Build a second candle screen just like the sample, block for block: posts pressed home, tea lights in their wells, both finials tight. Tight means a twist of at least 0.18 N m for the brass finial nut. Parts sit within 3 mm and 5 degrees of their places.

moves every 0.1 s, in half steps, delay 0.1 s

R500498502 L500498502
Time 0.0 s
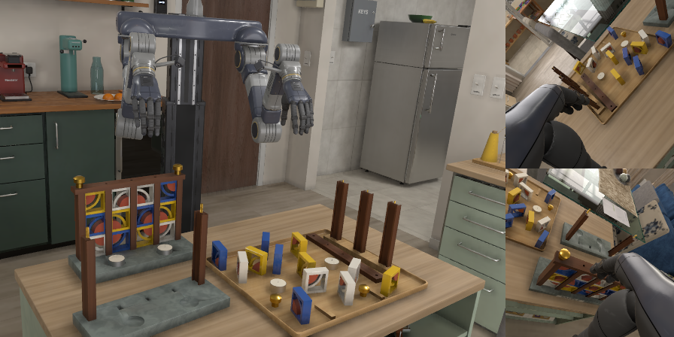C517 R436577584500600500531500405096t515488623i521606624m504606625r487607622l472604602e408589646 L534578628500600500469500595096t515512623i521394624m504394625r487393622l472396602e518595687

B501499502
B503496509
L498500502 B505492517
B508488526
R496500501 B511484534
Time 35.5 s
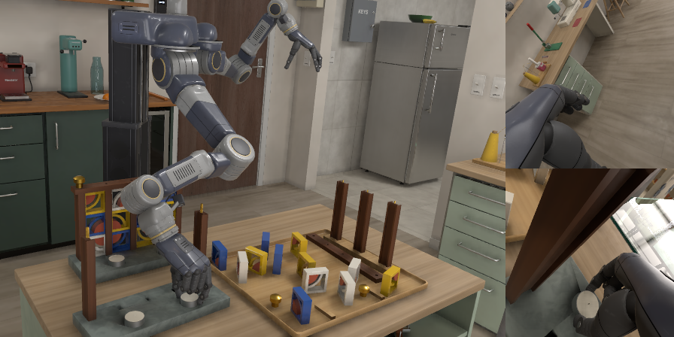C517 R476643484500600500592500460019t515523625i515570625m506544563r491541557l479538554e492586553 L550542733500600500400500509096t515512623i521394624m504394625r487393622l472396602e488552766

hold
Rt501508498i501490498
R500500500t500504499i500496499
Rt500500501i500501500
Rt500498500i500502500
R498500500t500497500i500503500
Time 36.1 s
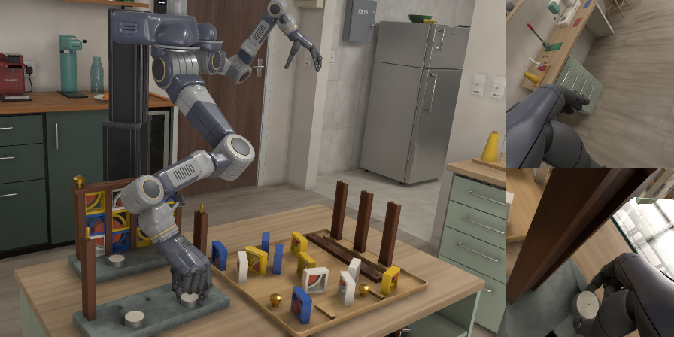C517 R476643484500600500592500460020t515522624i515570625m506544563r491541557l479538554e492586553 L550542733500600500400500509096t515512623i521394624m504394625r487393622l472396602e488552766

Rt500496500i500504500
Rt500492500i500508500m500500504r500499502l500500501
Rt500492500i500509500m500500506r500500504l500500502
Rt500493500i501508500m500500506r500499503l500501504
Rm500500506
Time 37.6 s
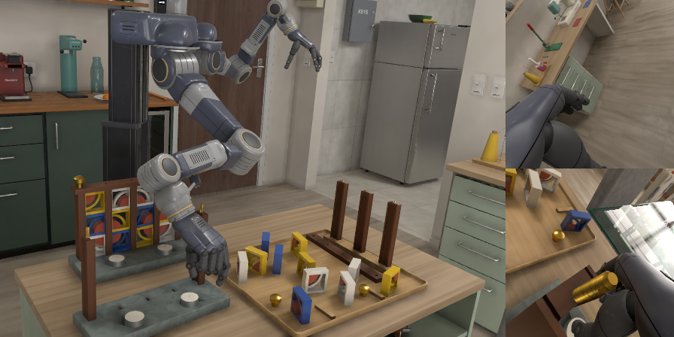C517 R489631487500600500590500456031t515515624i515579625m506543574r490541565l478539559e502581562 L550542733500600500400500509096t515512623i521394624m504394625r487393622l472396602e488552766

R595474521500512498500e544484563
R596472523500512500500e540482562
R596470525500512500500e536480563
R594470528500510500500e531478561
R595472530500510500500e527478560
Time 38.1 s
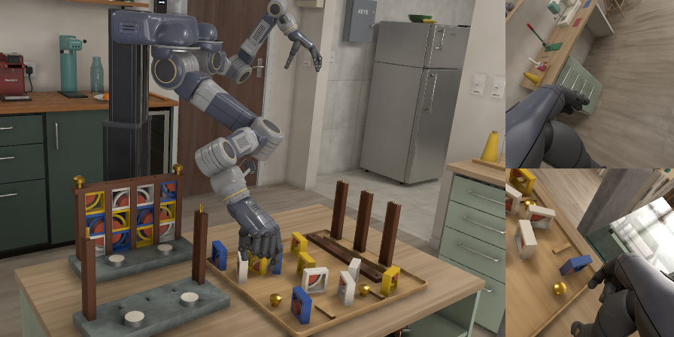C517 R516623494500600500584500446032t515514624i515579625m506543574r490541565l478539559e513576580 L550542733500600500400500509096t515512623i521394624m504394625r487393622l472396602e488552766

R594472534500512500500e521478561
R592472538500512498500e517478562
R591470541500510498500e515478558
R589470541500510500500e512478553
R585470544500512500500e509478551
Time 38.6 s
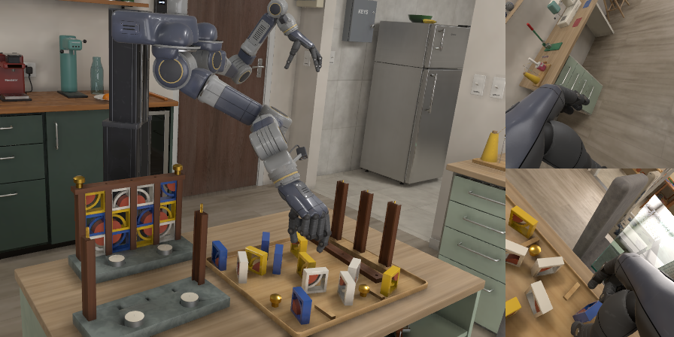C517 R542615505501600500578500437032t515514624i515579625m506543574r490541565l478539559e517569596 L550542733500600500400500509096t515512623i521394624m504394625r487393622l472396602e488552766

R582472548500512500500e505480552
R581474552500512500500e503480550
R581472554500512500500e502480544
R577472557500510500500e499482541
R576472559500510498500e498484535
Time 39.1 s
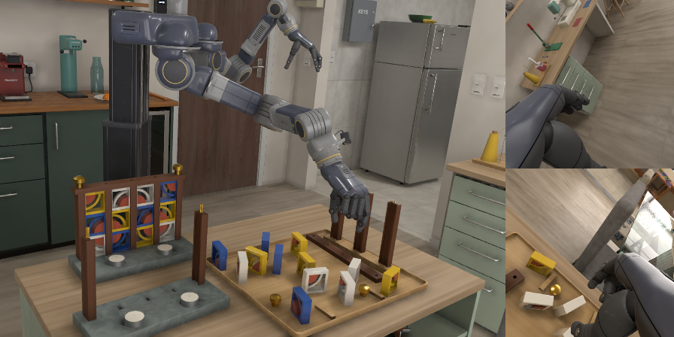C517 R566608520500600500570500429032t515514624i515579625m506543574r490541565l478539559e518564609 L550542733500600500400500509096t515512623i521394624m504394625r487393622l472396602e488552766

R576474559500512498500e499484529
R576474559500512500500e502482520
R574474560500512500500
R574474560500510500500
R562478550500508500500
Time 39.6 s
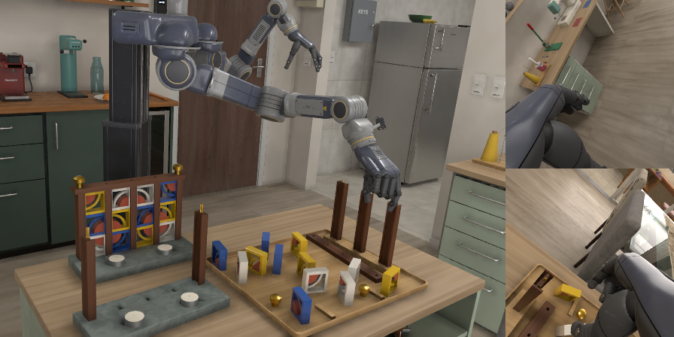C517 R585601535500600500563500422032t515514624i515579625m506543574r490541565l478539559e518560614 L550542733500600500400500509096t515512623i521394624m504394625r487393622l472396602e488552766

R543482535502508498500
R522490518
R507496505
R500498500500500500500
hold
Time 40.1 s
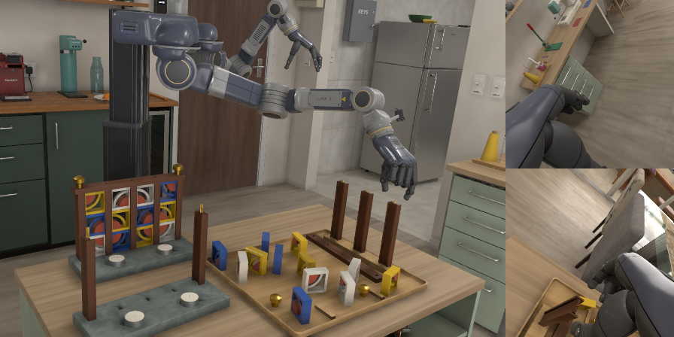C517 R596597544501600500559500419032t515514624i515579625m506543574r490541565l478539559e519558614 L550542733500600500400500509096t515512623i521394624m504394625r487393622l472396602e488552766

R498500498t500502500i500498500
R497512496t500504500i500496500
R497528494t500501500i500499500
R497538494t500501500i500499500
R497540496
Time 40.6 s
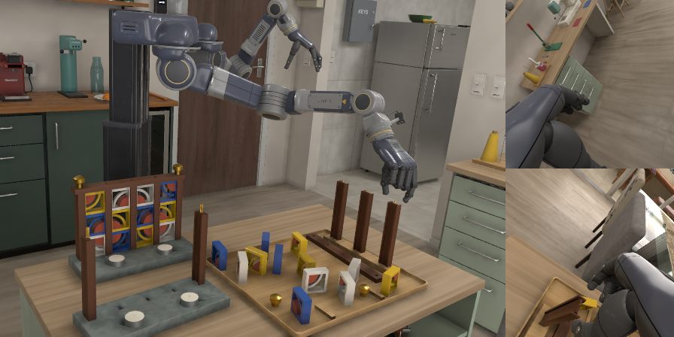C517 R596601544501600500559500419029t515516624i515577625m506543574r490541565l478539559e518560613 L550542733500600500400500509096t515512623i521394624m504394625r487393622l472396602e488552766

R498532498e497510496
R496524499
R496514501
hold
hold
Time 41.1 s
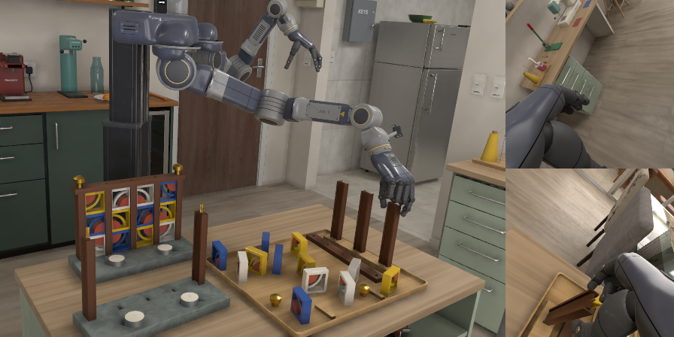C517 R596608544501600500559500419029t515516624i515577625m506543574r490541565l478539559e517562613 L550542733500600500400500509096t515512623i521394624m504394625r487393622l472396602e488552766

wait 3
R495498497
hold
hold
Rt500501500i500498500
Rt500505500i500495500
hold
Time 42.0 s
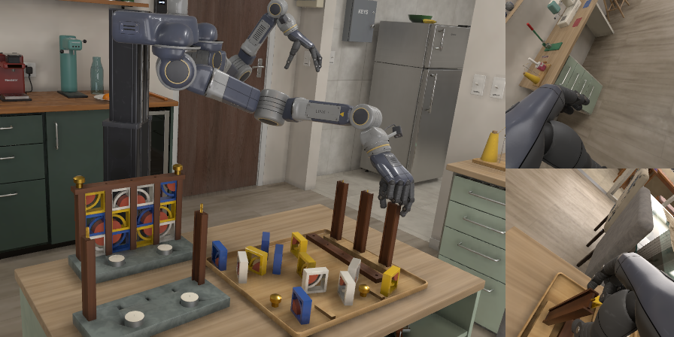C517 R595608544501600500559500419027t515518624i515575625m506543574r490541565l478539559e517562613 L550542733500600500400500509096t515512623i521394624m504394625r487393622l472396602e488552766

Ri500495500
Rt500504500i500495500
Rt500504500i500495500
Rt500504500i500495500
Rt500504500i500495500
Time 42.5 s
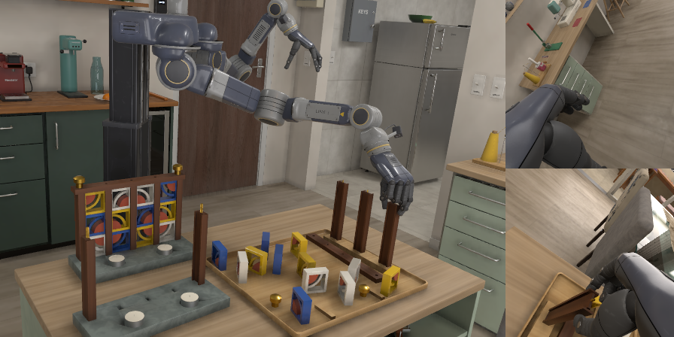C517 R595608544501600500559500419017t515524624i515568625m507543574r490541565l478539559e517562613 L550542733500600500400500509096t515512623i521394624m504394625r487393622l472396602e488552766

Rt499504500i500495500
Rt500505499i501494499
Rt501515496i502485495m500500497r500500498l500500498
Rt503524492i504477491r500500497l501500497
Rt503525492i504476491m500500497
Rt502526491i504476491m500500497r500500497l501501497
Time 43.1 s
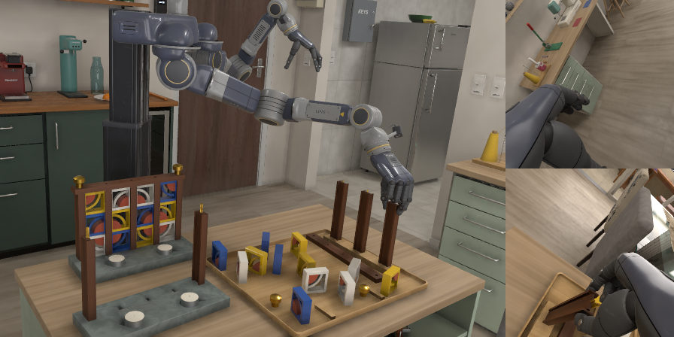C517 R595608544501600500559500419013t515526624i515565625m507544571r490541563l479539557e517563613 L550542733500600500400500509096t515512623i521394624m504394625r487393622l472396602e488552766

R498498498m500500497r500500497
Rm500500497l500500498
Ri504475491m500500497r500500497l500500498
hold
Rt503525492m500500497r500501497l500501498
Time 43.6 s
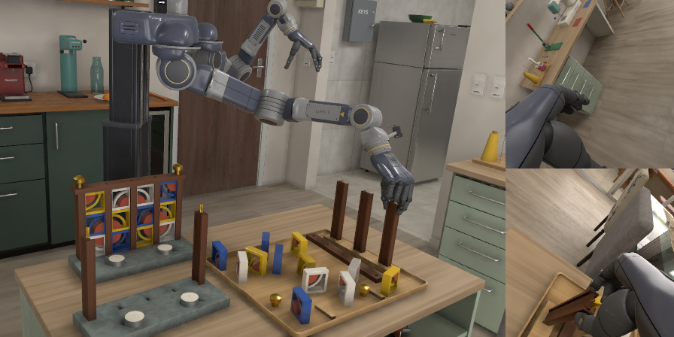C517 R595608544501600500559500419013t515527624i515565625m507544567r490541559l479540554e517562613 L550542733500600500400500509096t515512623i521394624m504394625r487393622l472396602e488552766

hold
Rm500500497l500501498
Rm500501498r500501499l502498501
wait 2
Rl501499502
hold
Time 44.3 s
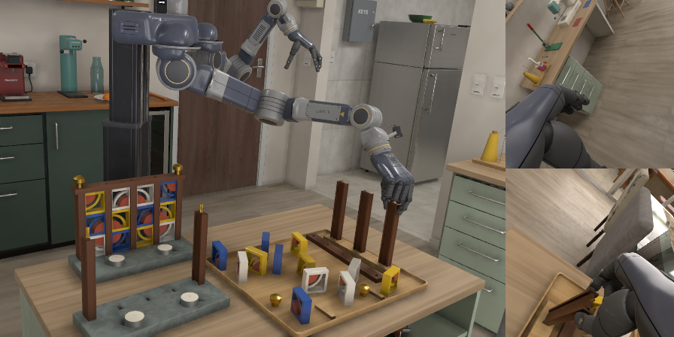C517 R595608544501600500559500419013t515527624i515565625m507545563r490542557l480538554e517562613 L550542733500600500400500509096t515512623i521394624m504394625r487393622l472396602e488552766

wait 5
R498474498
R497450496
R493434495
R484432493500500502500e509466503
R469432487e508462509
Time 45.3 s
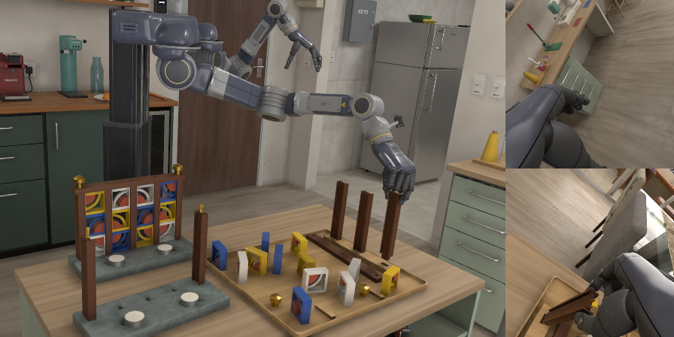C517 R595597543501600500559500419013t515527624i515565625m507545563r490542557l480538554e519557614 L550542733500600500400500509096t515512623i521394624m504394625r487393622l472396602e488552766

R452438480
R429454468
R414474461500498500500
R405492458
R400500455e498504502
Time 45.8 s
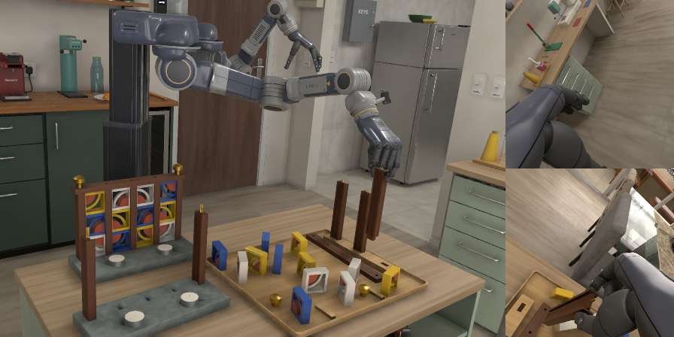C517 R580585537500600500559500419013t515527624i515565625m507545563r490542557l480538554e519553617 L550542733500600500400500509096t515512623i521394624m504394625r487393622l472396602e488552766

R398504455e502496498
R399506457502498500500
R399504457
R398504455500498502500
R398504455
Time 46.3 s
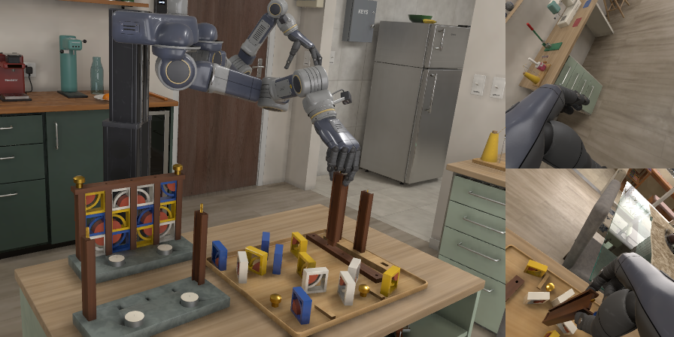C517 R553586525501600500560500420013t515527624i515565625m507545563r490542557l480538554e519554616 L550542733500600500400500509096t515512623i521394624m504394625r487393622l472396602e488552766

R398504455e511498459
R398504455500498500500e513490449
R400502455e511494439
R400502455e507498428
R398502455e507492424
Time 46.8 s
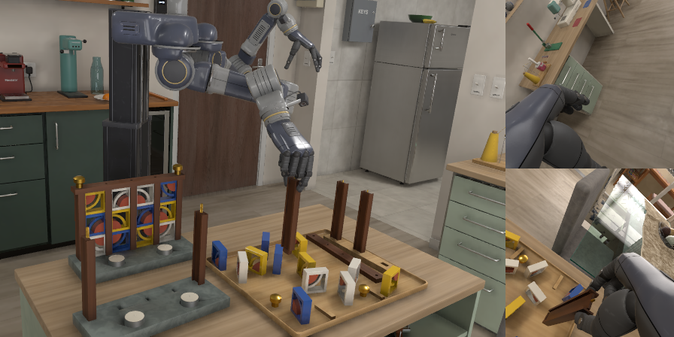C517 R523587511500600500561500421013t515527624i515565625m507545563r490542557l480538554e523553599 L550542733500600500400500509096t515512623i521394624m504394625r487393622l472396602e488552766

R398502455500498500500
R399500457
R399502457
R399504457e478490402
R399504457500498500500
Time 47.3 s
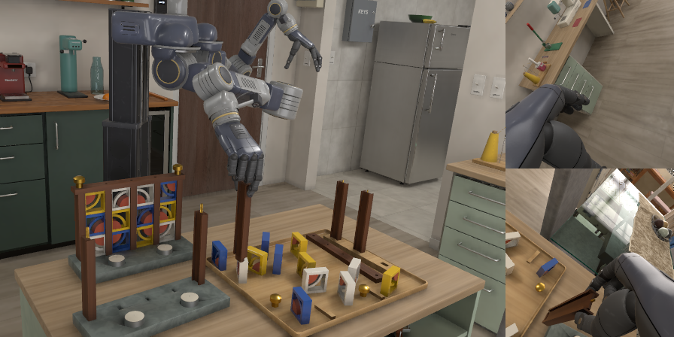C517 R495588499500600500562500422013t515527624i515565625m507545563r490542557l480538554e520551572 L550542733500600500400500509096t515512623i521394624m504394625r487393622l472396602e488552766

R399504459
R399504459
R399502457500498500500e442494407
R397502458e435490410
R397502458e428492417
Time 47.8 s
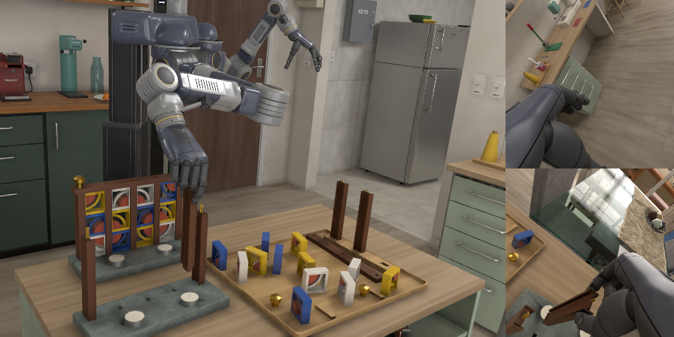C517 R471589488500600500564500423013t515527624i515565625m507545563r490542557l480538554e509550550 L550542733500600500400500509096t515512623i521394624m504394625r487393622l472396602e488552766

R399502457e424494426
R403504459500498500500e423494437
R421522466
R443540476
R472548489
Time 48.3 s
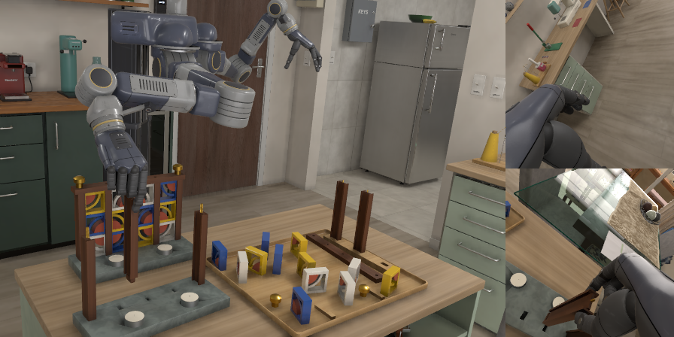C517 R445592476501600501565500424013t515527624i515565625m507545563r490542557l480538554e489549530 L550542732500600500400500509096t515512623i521394624m504394625r487393622l472396602e488552766

R491546497
R498526502
hold
R498498500
hold
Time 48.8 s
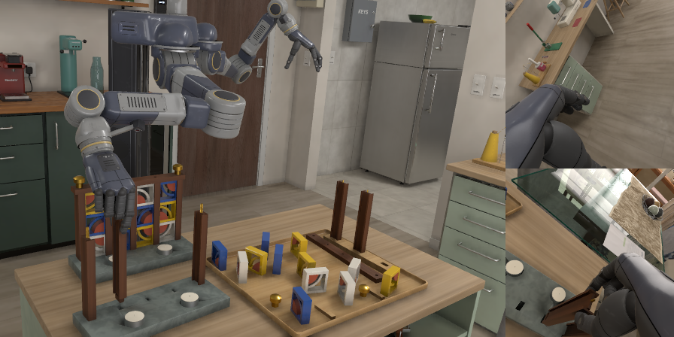C517 R441601474500600501564500424013t516527624i515565625m507545563r490542557l480538554e485554529 L550542732500600500400500509096t515512623i521394624m504394625r487393622l472396602e488552766

R498500500
R498504502498500500500
R501508504498498500500
R499510504
R498510502
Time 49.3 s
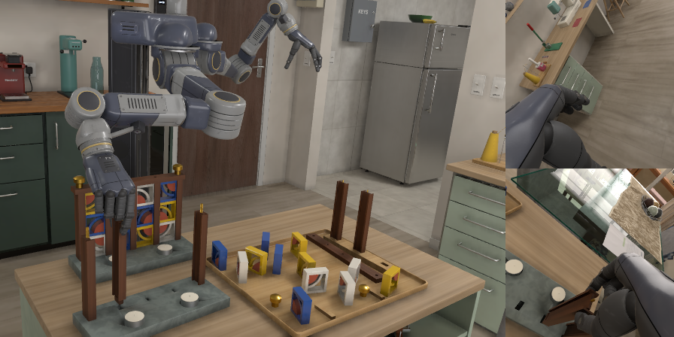C517 R442602475500600500565500424013t516527624i515565625m507545563r490542557l480538554e486555530 L550542732500600500400500509096t515512623i521394624m504394625r487393622l472396602e488552766

R498508502
R498508500
R498508500
R498510500e502500502
R498510500e502500502
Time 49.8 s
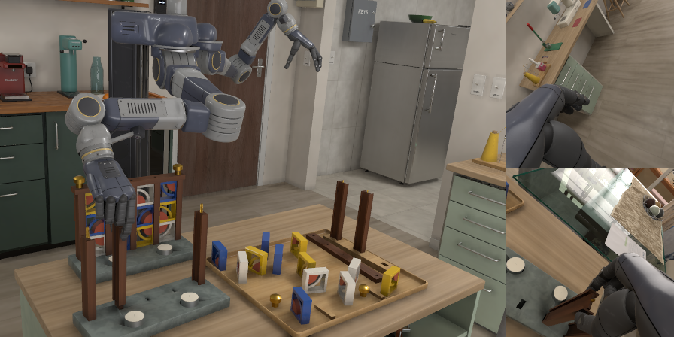C517 R441605475500600500565500424013t516527624i515565625m507545563r490542557l480538554e486556530 L550542732500600500400500509096t515512623i521394624m504394625r487393622l472396602e488552766

R498508500e502500502
R498508502
R498508502
R498508502
R498510500
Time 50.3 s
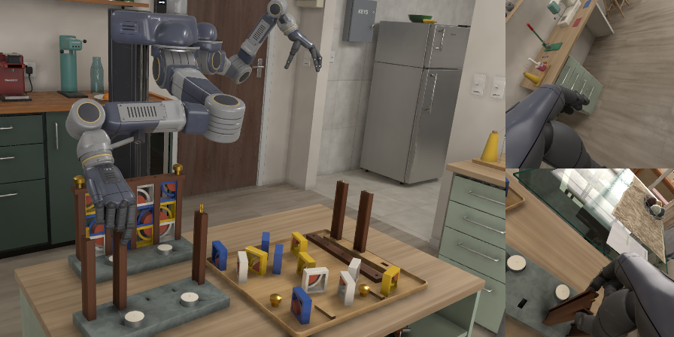C517 R442607475500600500565500424013t516527624i515565625m507545563r490542557l480538554e486557530 L550542732500600500400500509096t515512623i521394624m504394625r487393622l472396602e488552766

R498512500
R498510500
R498500500
hold
hold
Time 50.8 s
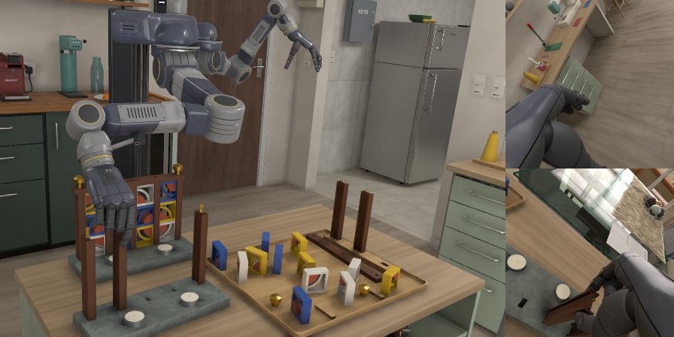C517 R441608475500600500565500424013t516527624i515565625m507545563r490542557l480538554e485557530 L550542733500600500400500509096t515512623i521394624m504394625r487393622l472396602e488552766

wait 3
Rt501513497i502487497l499500500
Rt499500500i500499500l500500501
Rt500498500i500501500l501500500
Rt500497500i500503500l501500500
Rt500497500i500503500
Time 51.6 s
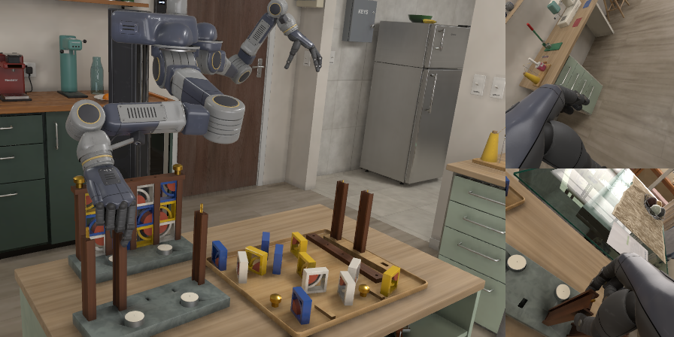C517 R441608475500600500565500424017t515524624i515568626m507545563r490542557l480538554e485557530 L550542733500600500400500509096t515512623i521394624m504394625r487393622l472396602e488552766

Rt500493500i500508500m500499503r500499502l500500501
Rt500492500i500509500m500500506r500499504l500500502
Rt500494500m500498507l500501504
Rm499500506
Rm499500505r500498503l500501503
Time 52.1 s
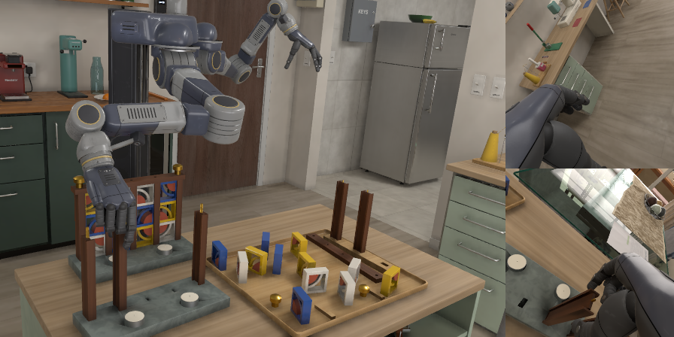C517 R441608475500600500565500424029t515516624i515577626m507543570r490541561l479539558e485557530 L550542733500600500400500509096t515512623i521394624m504394625r487393622l472396602e488552766

Rr500498503
Rm500500503r500499503
Rt500501500
Rr500500502
R498486500r500500502
R498464500
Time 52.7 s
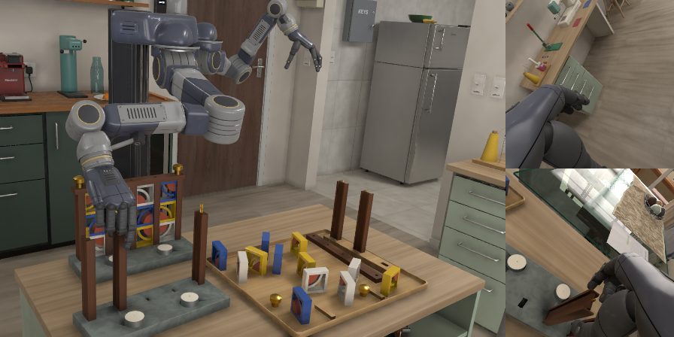C517 R441608475500600500565500424029t515516624i515578626m506543574r490540564l479539559e485557530 L550542732500600500400500509096t515512623i521394624m504394625r487393622l472396602e488552766

R500444502r500501501
R505436505
R524446518e526474510
R555468535e557484532
R578484549500502500500e575498554
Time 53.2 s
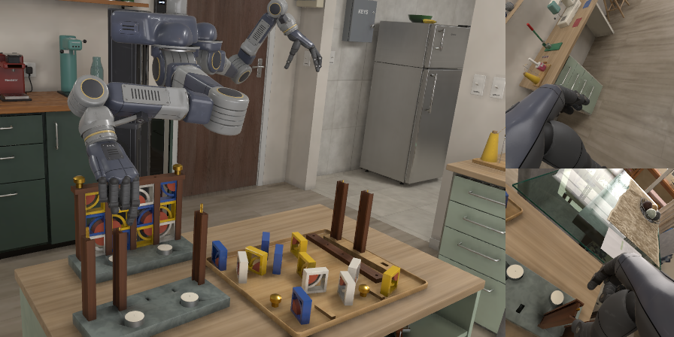C517 R446594477500600500565499424029t515516624i515578626m506543574r491540566l479539559e492551533 L550542732500600500400500509096t515512623i521394624m504394625r487393622l472396602e488552766

R587492555e582504569
R589496555e577506578
R589498553e570502583
R587498551
R585498554502502498500
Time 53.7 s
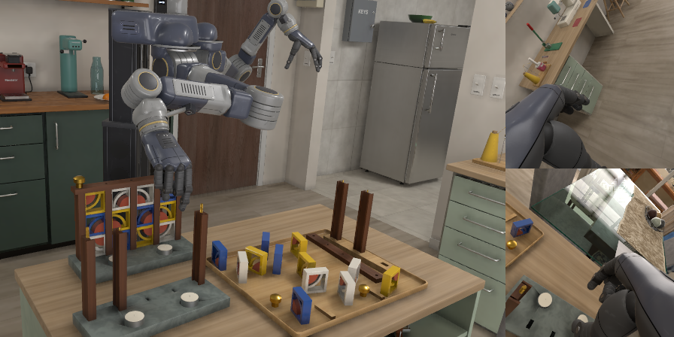C517 R470592492500600499564499423029t515516624i515578626m506543574r491540566l479539559e512552555 L550542733500600500400500509096t515512623i521394624m504394625r487393622l472396602e488552766

R585500556
R589500555500502500500e543502616
R589498553e534498620
R589498555e522500622
R589500555500502500500e508502623
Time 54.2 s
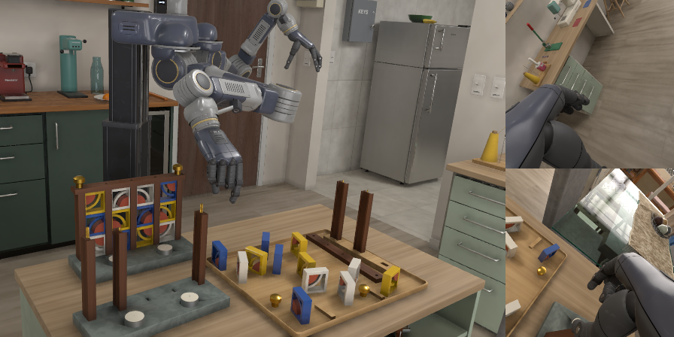C517 R495592508500600499563499422029t515516624i515578626m506543574r491540566l479539559e522553587 L550542733500600500400500509096t515512623i521394624m504394625r487393622l472396602e488552766

R587500555e497502620
R587498553e488504612
R587498551e482502601
R589498551502502500500e477502596
R591498553e473500584
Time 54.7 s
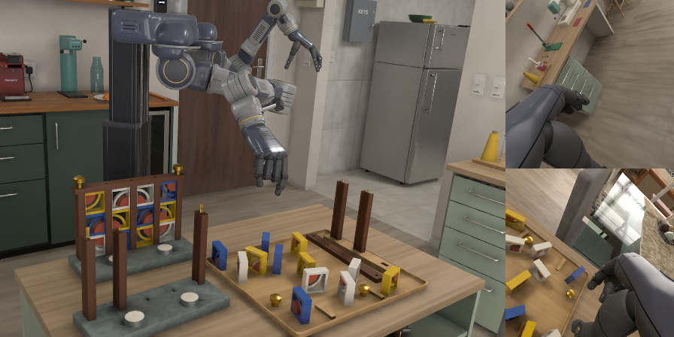C517 R520592524500600499562499422029t515516624i515578626m506543574r491540566l479539559e519554617 L550542733500600500400500509096t515512623i521394624m504394625r487393622l472396602e488552766

R589500553e471502574
R589500553e472500560
R589498551500502500500e473500554
R587498553e475500543
R587498553500502498500e479500532
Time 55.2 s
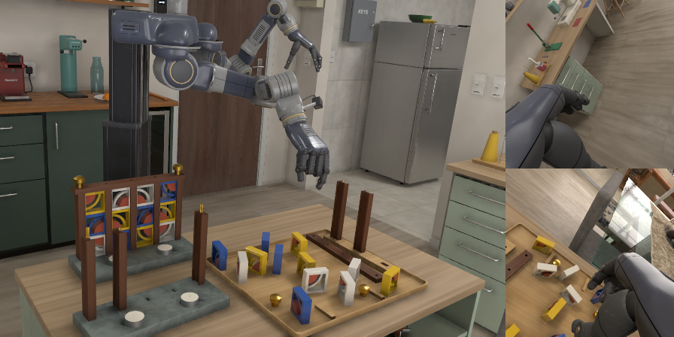C517 R545592539500600500561500421029t515516624i515578626m506543574r491540566l479539559e511554633 L550542733500600500400500509096t515512623i521394624m504394625r487393622l472396602e488552766

R589498551
R589498551
R589498551500502500500
R589500553
R585506552e505500493
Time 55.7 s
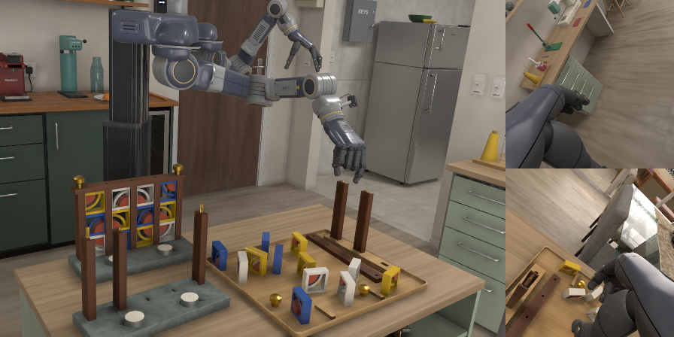C517 R568591553500600499560499420029t515516624i515578626m506543574r491540566l479539559e508554636 L550542733500600500400500509096t515512623i521394624m504394625r487393622l472396602e488552766

R566518539e506500491
R536532522502502498500
R511532506
R500516500
R498502498
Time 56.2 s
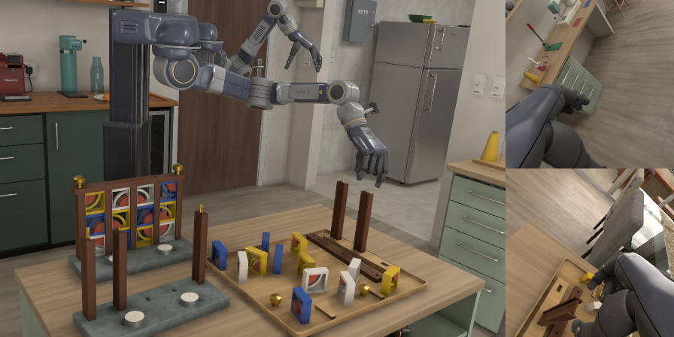C517 R583597563500600500559500419029t515516624i515578626m506543574r491540566l479539559e509557635 L550542733500600500400500509096t515512623i521394624m504394625r487393622l472396602e488552766

hold
hold
R497514496
R497530494
R495538495
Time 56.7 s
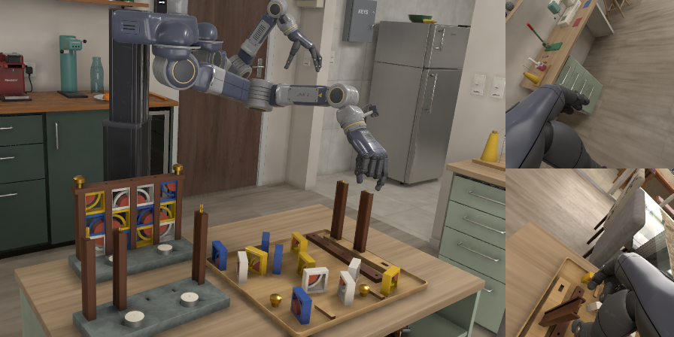C517 R583601563500600500559500419029t515516624i515578626m506543574r491540566l479539559e508559635 L550542733500600500400500509096t515512623i521394624m504394625r487393622l472396602e488552766

R497538496
R498532498
R496522499
R498510498
R498502498
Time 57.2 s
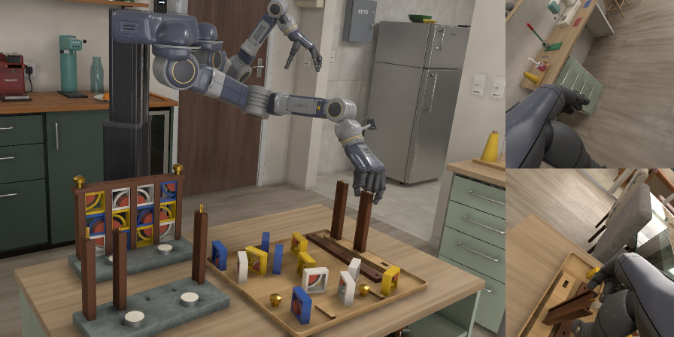C517 R582608562500600500559500419029t515516624i515578626m506543574r491540566l479539559e507563634 L550542733500600500400500509096t515512623i521394624m504394625r487393622l472396602e488552766

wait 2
Rt500504500i500495500
Rt500505500i500494500
Ri500494500
Rt500504500i500494500
Rt500504500i500494500
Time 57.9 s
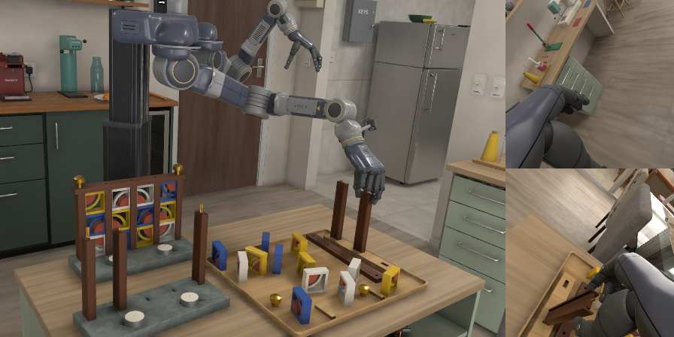C517 R582608562500600500559500419023t515521624i515573626m506543574r491540566l479539559e507563634 L550542733500600500400500509096t515512623i521394624m504394625r487393622l472396602e488552766

Rt500504500i500493500
Rt499504500i500493500
Rt500504500i501493500
Rt500505499i501493498m500500499
Rt501516496i502485495m500500497r499500497l500500498
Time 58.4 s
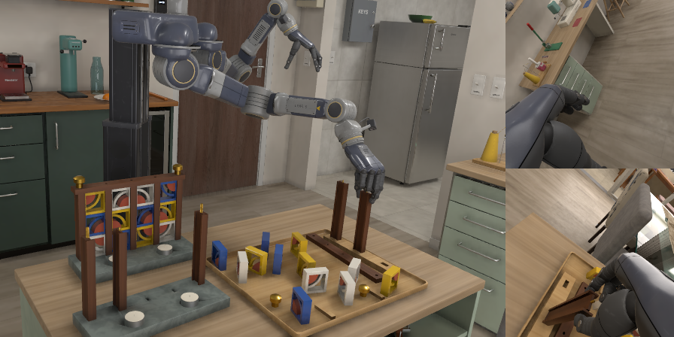C517 R582608562500600500559500419016t515524625i515566626m506543574r491540566l479539559e507563634 L550542733500600500400500509096t515512623i521394624m504394625r487393622l472396602e488552766

Rt503525492i504477490
Rt503527491i504476490m500500497r500500497l501500497
Rt503527491i504475490m500500497r500500497
Rm500500497l501501498
Rm500500497r500500497l500500498
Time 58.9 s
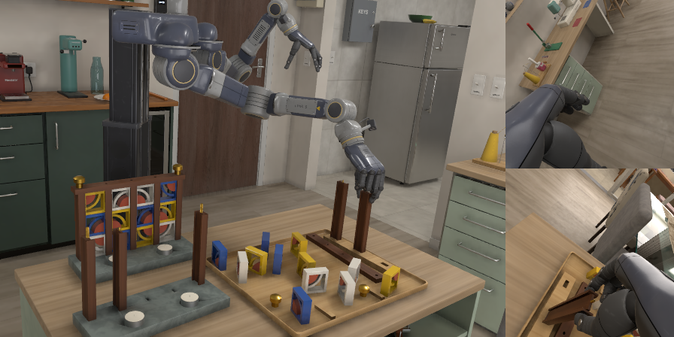C517 R582608562500600500559500419013t515526624i516564625m506544571r490540563l479539556e507563634 L550542733500600500400500509096t515512623i521394624m504394625r487393622l472396602e488552766

Rm500500497r500500497l500500498
hold
Rm500500497r500501497l500501498
hold
Rm500500497l500501498
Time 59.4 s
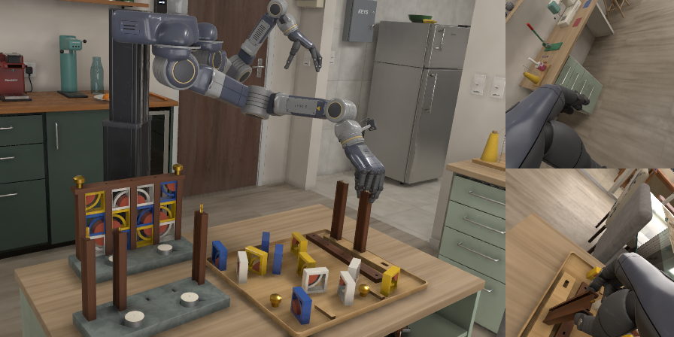C517 R582608562500600500559500419013t515526624i515564625m506544565r490541558l479540553e507563634 L550542733500600500400500509096t515512623i521394624m504394625r487393622l472396602e488552766

hold
Rm500501498r500501499l501498501
hold
hold
Rl501499501
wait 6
R498474498e507480503
R498448498
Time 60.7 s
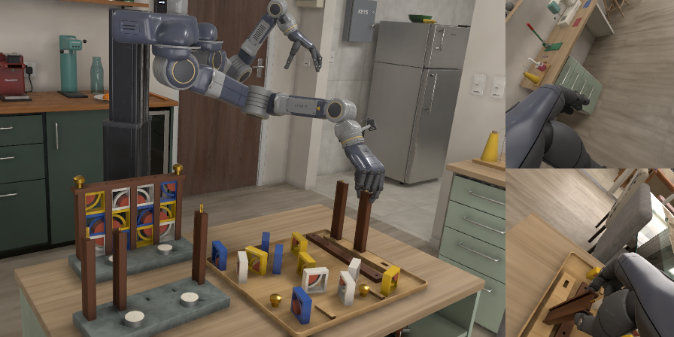C517 R583606562500600500559500419014t515526624i515564625m506545563r490542557l479538554e508561634 L550542733500600500400500509096t515512623i521394624m504394625r487393622l472396602e488552766

R493434495
R487432486
R479432471
R466438455e518458489
R452456438
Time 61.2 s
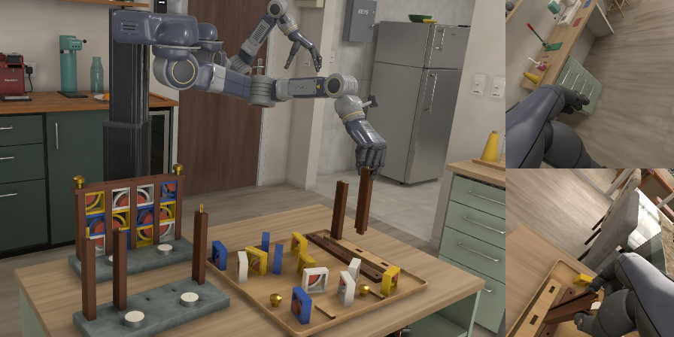C517 R578588557501600500559499419014t515526624i515564625m506545563r490542557l479538554e511552634 L550542733500600500400500509096t515512623i521394624m504394625r487393622l472396602e488552766

R441476423
R436490414502498502500
R433498411e525486457
R433504409e525490449
R433504411e525490445
